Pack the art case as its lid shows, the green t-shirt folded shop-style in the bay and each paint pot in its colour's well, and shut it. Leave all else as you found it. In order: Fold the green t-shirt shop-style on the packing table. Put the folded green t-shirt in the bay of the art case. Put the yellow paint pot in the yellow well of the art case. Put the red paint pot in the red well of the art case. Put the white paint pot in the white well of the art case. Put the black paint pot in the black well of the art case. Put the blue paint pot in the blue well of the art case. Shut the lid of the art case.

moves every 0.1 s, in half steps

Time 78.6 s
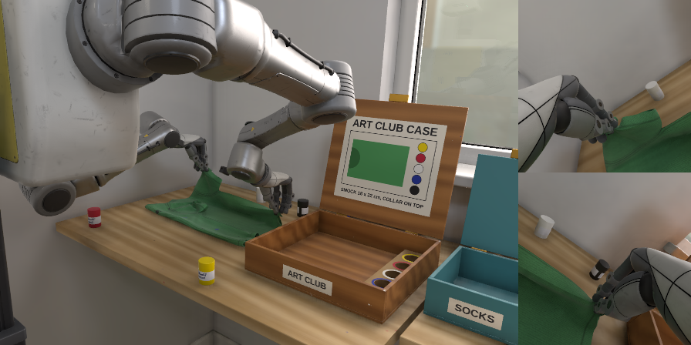C514 R516600550519595524562469572000t517543635i526555636m507554637r489551632e530512458 L458583599524592530442538428000t519447634i528443637m505456630r489449631e375575506

R492500488507500494500t506542478e492494508 L469508463512492490500t504464479
R492500488507500494500t506542478e490494509 L471514464512492492500t504464479
R490502486505500495500t506542478e490496509 L473522464510492493500t504464479
R492502488505502495500t506542478e489496511 L474526466510492493500t504466480
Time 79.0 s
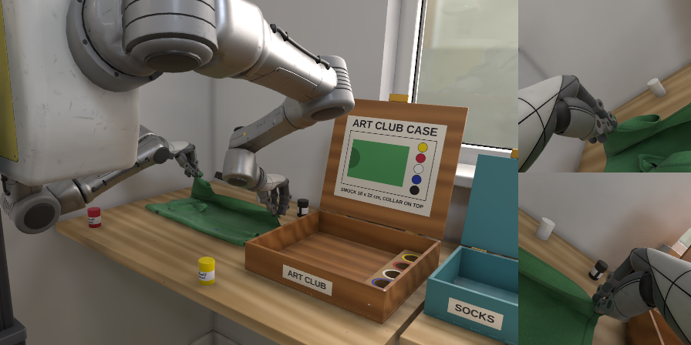C514 R514601547523593528561464571000t517543635i526555636m507554637r489551632e529510459 L451587592528588539449548429000t519446633i528442637m505456630r489449631e371581491

R490506488505500495500t506542478e488498510 L474530468510492493500t504466480
R490506488505500495500t506542478e488500510 L477530471509492495500t504466480e498512440
R492506488505500496500t506542478e486500510 L480530472507492496500t504466480e489506451
R492512486505500495500t506542478e481498514 L480534472507492496500t504466480e484506459
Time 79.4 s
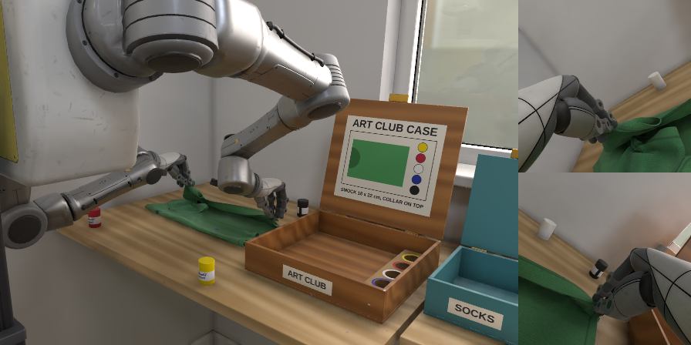C514 R512602545526591532559459569000t517543635i526555636m507554637r489551632e527510461 L447594587529584546455554429000t519446633i528442637m505456630r489449631e369584478

R492514488505500495500t506542478e472494520 L480536474507494496500t504466480e485506461
R490516488505500495500t506542478e469496521 L483540476505494496500t504466480e494504462
R493512490505502495500t506542478e472498518 L488536478505494496500t504466480e503504466
R495508491503502497500t506542478e480500512 L494520487t504466480
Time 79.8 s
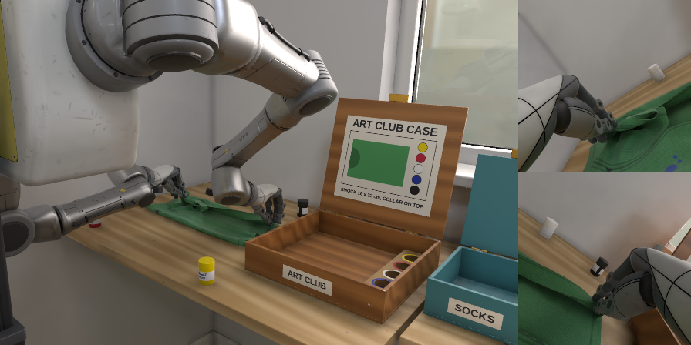C514 R511606544530589535558454567000t517543635i526555636m507554637r489551632e521508465 L443601583529582550459558429000t519446633i528442637m505456630r489449631e367585469

Rt506542478 L498506494t504466480
Rt506542478 Lt504466480
Rt506542478 Lt504466480
Rt506542478 Lt504466480
Rt506542478 Lt504466480
Rt505537481i495481491m498488493r500502500 Lt503471484i492523490m500499500r500498500
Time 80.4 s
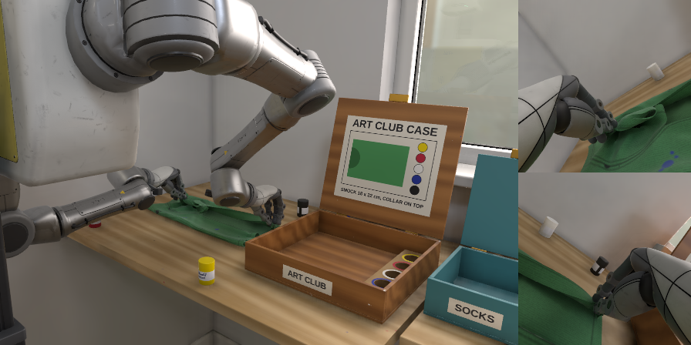C514 R511606543530589535558454567000t517543635i526555636m507554637r489551632e520508466 L443602583529581550459558429000t519446633i528442637m505456630r489449631e367586468

Rt502518491i498497498m499500497r500508500 Lt500491494i496510495m501490502r500492501
Rt499496498i499509499m501513500r500522502 Lt497515501i498494499m501477506r500480502
Rt498485499i500515500m502516500r500520501 Lt497519501i498488500m500479505r500486500
Rt497482501i500517500m502516500 Lt496524501i497485498m501486502r500493498
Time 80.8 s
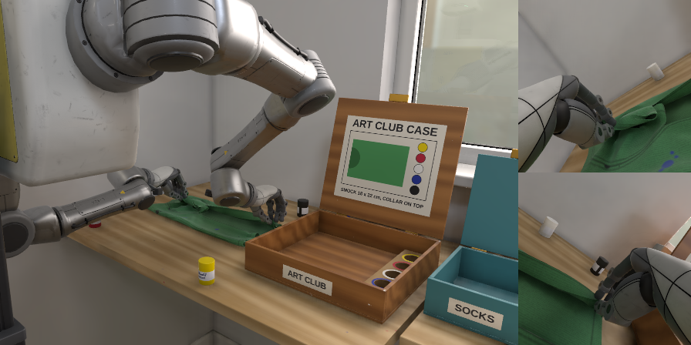C514 R511606543530589535558454567006t517541633i525563635m506564636r489569633e520508466 L443602583529581550459558429001t518455633i526438636m506438635r489433633e367586468

Rt498487501i500510500r500503498 Lt497519500m501491500r500495499
Rt499496500i500502499m501504500r500501499 Lt498509500i499495499r500495500
Lt500502501i500500501m500495501
Rt500501500m500499500
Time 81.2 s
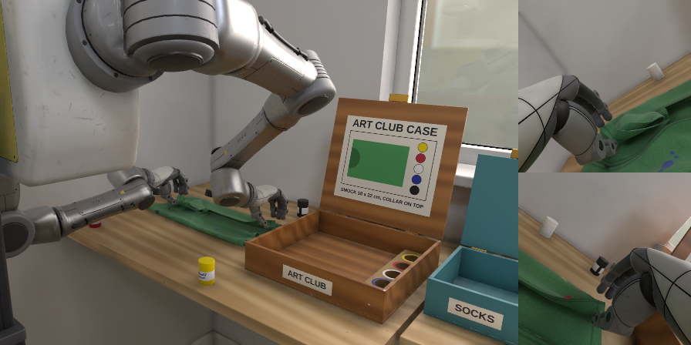C514 R511606543530589535558454567027t515529634i525572635m507573635r489572631e520508466 L443602583529581550459558429027t515472634i525427635m507429635r489428632e367586468

Ri500499500
hold
hold
R493496491497500505500 L491494490495500504500e477496513
R487496483492500508500 L484492481489500505500e460492520
